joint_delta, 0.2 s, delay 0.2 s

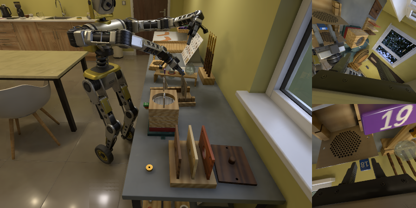R joints 94 -12 -118 67 -122 37 72, 544 196 179, 58 42 -70, -58 81 0, 43. L joints 89 46 -70 60 -46 80 50, 577 211 407, 16 -85 -50, 49 -37 79, 75. Torso joints 436. Base. Camera 988 -859 653, -44 71 -55, 85 53 0

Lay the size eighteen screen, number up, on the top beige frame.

R500499499500499501499457 B500500500
